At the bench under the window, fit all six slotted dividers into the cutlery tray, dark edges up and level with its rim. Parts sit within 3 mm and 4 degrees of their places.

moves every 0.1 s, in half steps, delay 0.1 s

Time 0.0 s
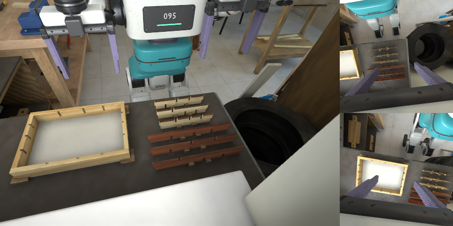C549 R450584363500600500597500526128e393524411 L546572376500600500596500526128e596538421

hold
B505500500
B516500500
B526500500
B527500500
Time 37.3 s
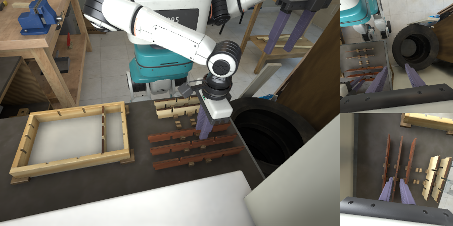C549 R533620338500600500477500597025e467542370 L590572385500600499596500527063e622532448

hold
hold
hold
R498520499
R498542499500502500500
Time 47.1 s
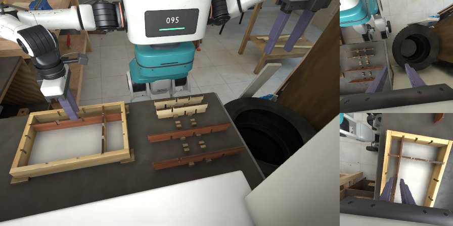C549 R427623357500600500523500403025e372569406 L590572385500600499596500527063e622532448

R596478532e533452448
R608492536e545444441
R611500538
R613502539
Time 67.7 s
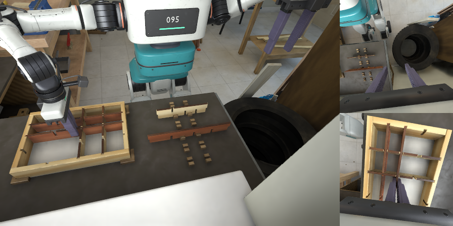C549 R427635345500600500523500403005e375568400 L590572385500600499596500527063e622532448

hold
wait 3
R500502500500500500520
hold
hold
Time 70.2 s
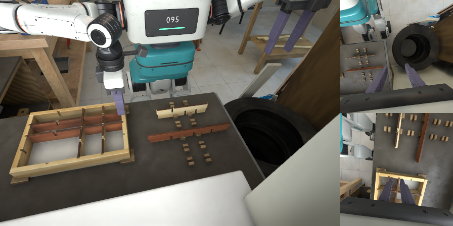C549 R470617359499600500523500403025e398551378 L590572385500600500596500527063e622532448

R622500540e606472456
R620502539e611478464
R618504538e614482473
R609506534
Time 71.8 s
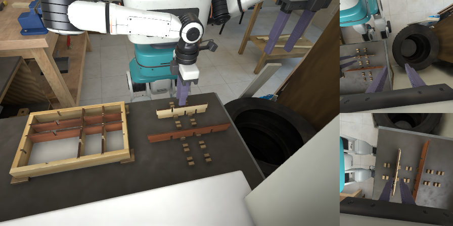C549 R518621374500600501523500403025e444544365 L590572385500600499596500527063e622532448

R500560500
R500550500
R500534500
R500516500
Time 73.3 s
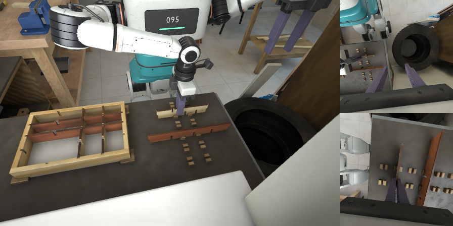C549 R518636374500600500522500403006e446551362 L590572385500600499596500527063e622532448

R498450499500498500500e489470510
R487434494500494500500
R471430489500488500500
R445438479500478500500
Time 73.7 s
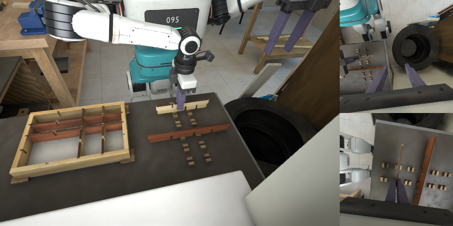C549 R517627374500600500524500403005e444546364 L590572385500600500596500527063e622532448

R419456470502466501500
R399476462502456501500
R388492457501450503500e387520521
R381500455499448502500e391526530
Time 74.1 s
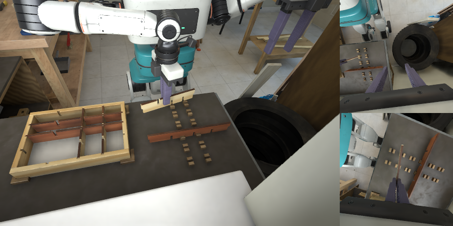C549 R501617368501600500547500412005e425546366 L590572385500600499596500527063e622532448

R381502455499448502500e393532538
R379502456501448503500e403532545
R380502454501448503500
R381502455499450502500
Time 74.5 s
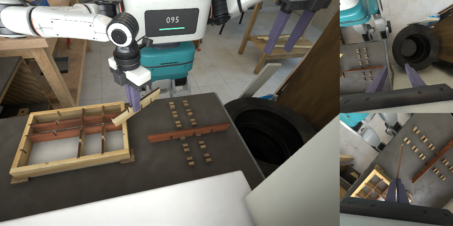C549 R475617358501600500577499437005e401553375 L590572385500600499596500527063e622532448

R380502454499450502500
R380500454501448503500
R380500454501448503500
R381504453499448502500
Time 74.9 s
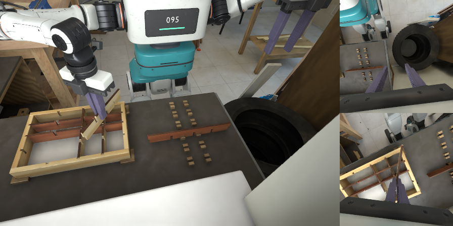C549 R449617348501600500596499471005e385561387 L590572385500600499596500527063e622532448

R383508454499448502500
R392512457498454503500e476512534
R407516464498460503500
R435516472499472502500
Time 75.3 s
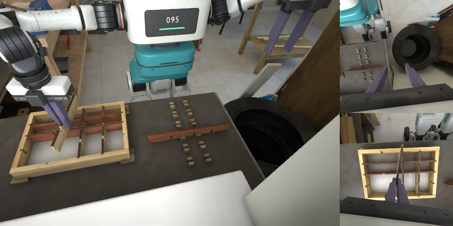C549 R424618339501600501600499508005e378566396 L590572385500600499596500527063e622532448

R459516483499484502500
R482512491499492502500
R495508497
hold
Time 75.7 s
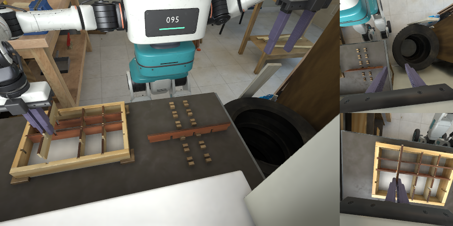C549 R414621335501600500597499523005e376567399 L590572385500600499596500527063e622532448

hold
hold
R500502500
R500506500
R500508500499500502500
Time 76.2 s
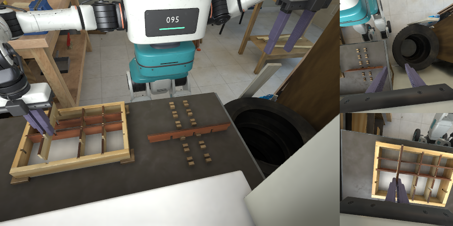C549 R414622335500600500597500523005e376567399 L590572385500600499596500527063e622532448

R500508500
R500510500
R498510499
R498510499
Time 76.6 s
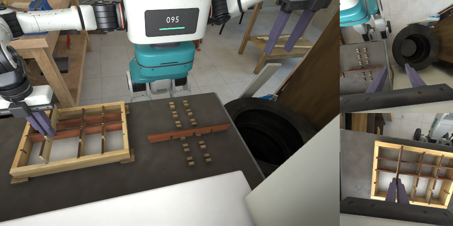C549 R414624335499600500597501523005e376568399 L590572385500600499596500527063e622532448

R500510500
R502510501
R500510500
R500512500
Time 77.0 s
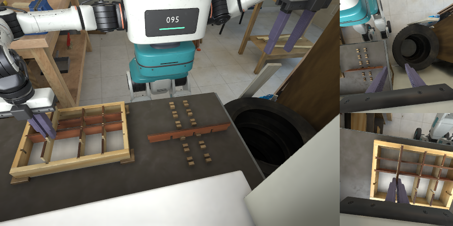C549 R414626335500600500597501523005e376568399 L590572385500600499596500527063e622532448

R500512500
R500510500
R500510500
R500510500
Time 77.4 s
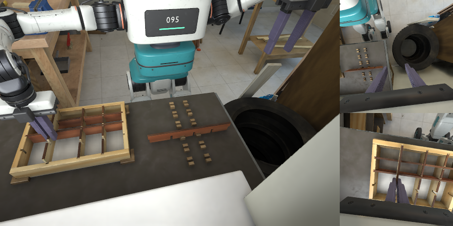C549 R414629335500600500597501523005e375569399 L590572385500600499596500527063e622532448

R500510500
R500510500
R500512500
R500512500
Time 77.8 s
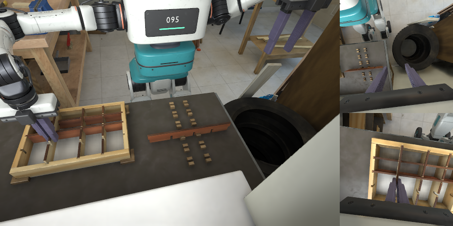C549 R414631335500600500597501523005e375569399 L590572385500600499596500527063e622532448

R500510500
R500510500
R500510500
R500510500
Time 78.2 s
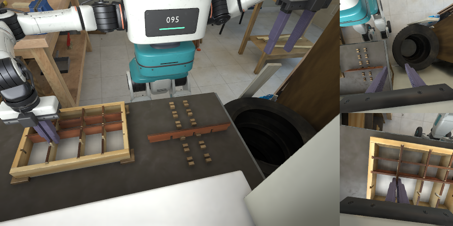C549 R414634335500600500597501523005e375569399 L590572385500600499596500527063e622532448

R500510500
R500510500
R500512500
R500514500
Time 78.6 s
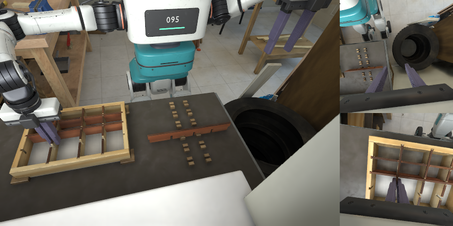C549 R414635335499600500597501523005e375570399 L590572385500600499596500527063e622532448

R498502499
hold
R500502500
hold
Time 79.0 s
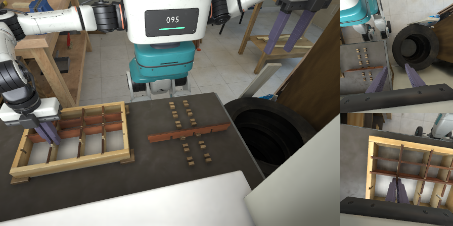C549 R414635335500600499597500523005e375570400 L590572385500600499596500527063e622532448

hold
hold
R500502500500500500520
hold
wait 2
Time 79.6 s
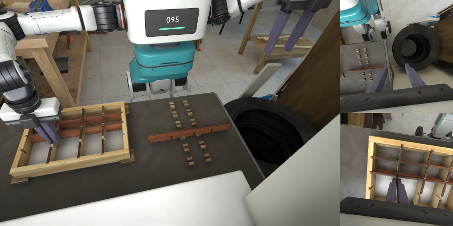C549 R414635335499600499597501523015e375570399 L590572385500600499596500527063e622532448

hold
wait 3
R500476500
R502454501
R513438501500506500500
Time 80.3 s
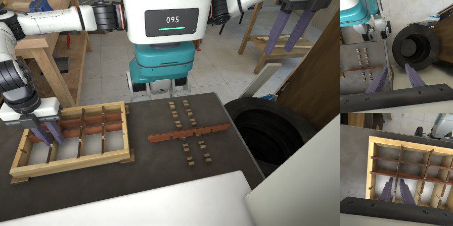C549 R414633335500600499597501523025e375570399 L590572385500600500596500527063e622532448

R531434503501512498500
R560442507501524498500
R583458510500534500500
R607478514500544500500
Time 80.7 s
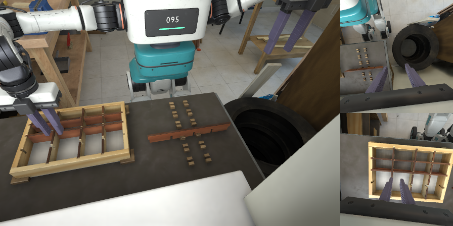C549 R421620336500600499599500513025e377567396 L590572385500600499596500527063e622532448

R621494515500550500500e548472443
R625500516500552500500e558470439
R627500517501552498500e565472439
R627500517501552498500e571476441
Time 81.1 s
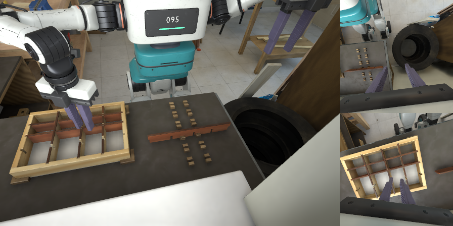C549 R446617339499600499598501478025e387561384 L590572385500600500596500527063e622532448

R628500515499552497500e579476443
R628500515499552497500e585478448
R627500517499552497500e594478453
R628502515499552497500e600480459
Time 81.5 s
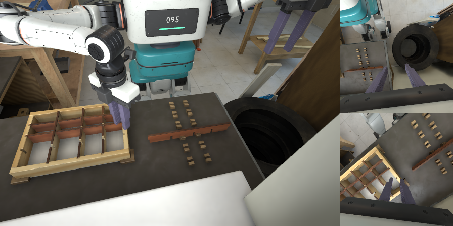C549 R474617343499600499582501442025e405555371 L590572385500600499596500527063e622532448

R626500514499552497500e604482467
R625502516499552497500e609484474
R623504515499552497500e611488483
R615506514499548497500e602492492
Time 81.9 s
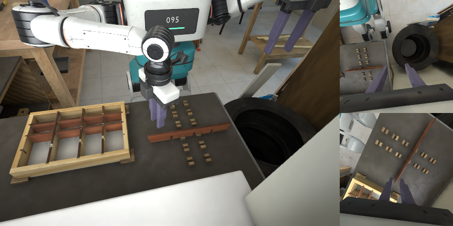C549 R501617346499600500554500416025e429551364 L590572385500600499596500527063e622532448

R597508512499540497500
R569508506499528497500
R541508502499518497500
R519508500
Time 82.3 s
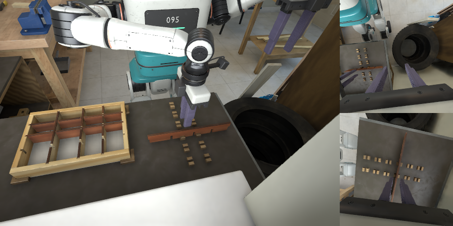C549 R522619349499600500526500404025e449550363 L590572385500600500596500527063e622532448

hold
hold
hold
R500520500
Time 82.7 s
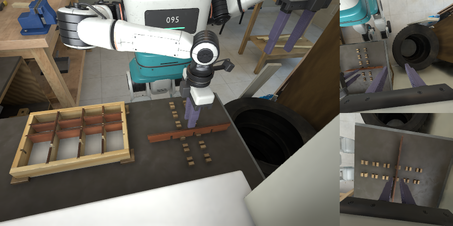C549 R525620349500600500523500403025e451551363 L590572385500600499596500527063e622532448

R500544500
R500560500
R500562500
R500550500
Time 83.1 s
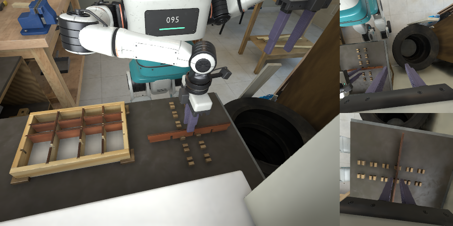C549 R525628349500600500523500403025e451555362 L590572385500600499596500527063e622532448

R500534500
R498516499
R500504500
hold
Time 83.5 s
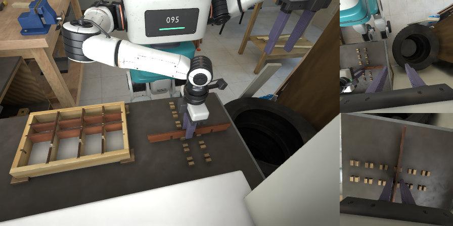C549 R525636349500600500523500403025e451559361 L590572385500600499596500527063e622532448

R500500500500500500475
R500500500
hold
hold
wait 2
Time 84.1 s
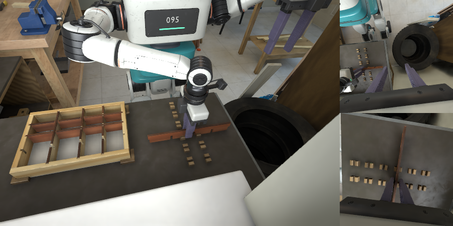C549 R525636349500600500523500403009e451559361 L590572385500600499596500527063e622532448

hold
hold
R500476500
R498450499
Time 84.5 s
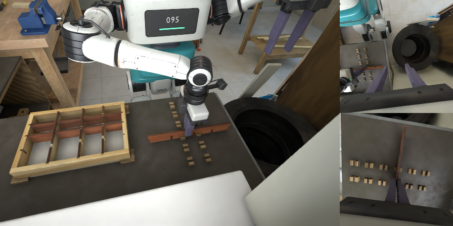C549 R525635349500600500523500403005e451559361 L590572385500600499596500527063e622532448

R488434497
R470432495
R443438490
R417454485e424474508
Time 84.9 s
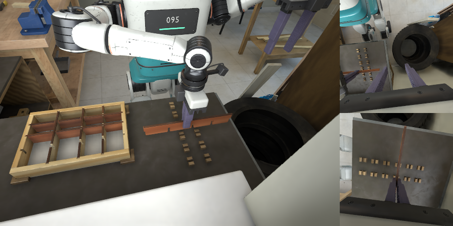C549 R520621348500600499523499403005e447553362 L590572385500600499596500527063e622532448

R394476480
R381492479
R376500478
R376500478
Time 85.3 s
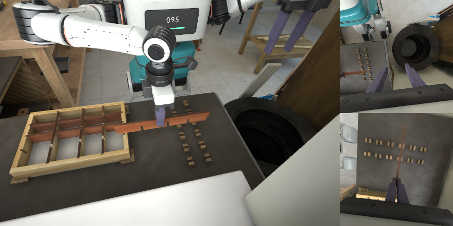C549 R497617344501600499523499403005e427550364 L590572385500600499596500527063e622532448

R375500477
R375500477e408510543
R376502478
R379500478
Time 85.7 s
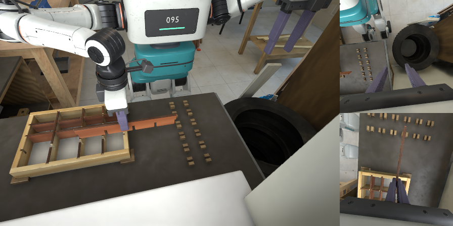C549 R469617339501600500523499403005e405554372 L590572385500600499596500527063e622532448

R377502476
R377506476
R390512480
R406514483
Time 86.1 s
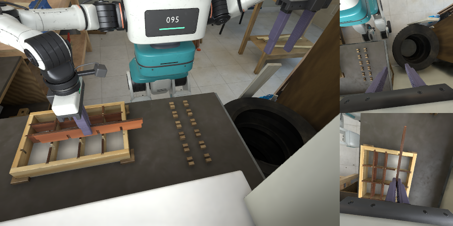C549 R443618334501600500523500403005e389559383 L590572385500600499596500527063e622532448

R434516489
R459516493
R482512495
R494506498
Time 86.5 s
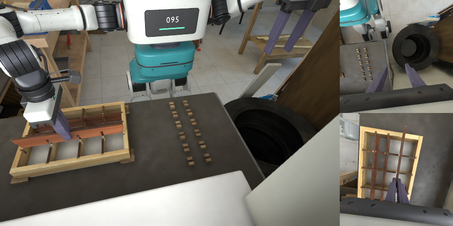C549 R430621332500600500523500403005e383563389 L590572385500600499596500527063e622532448

R500502500
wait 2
R501502498
R501504498
R501508498
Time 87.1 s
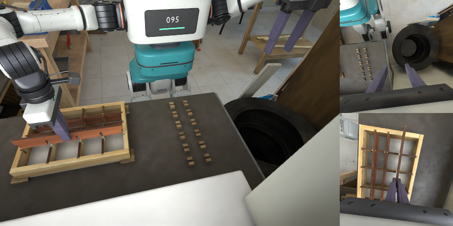C549 R430622332500600500523500403005e382563389 L590572385500600499596500527063e622532448

R502510501
R502510501
R500510500
R500510500e499496502
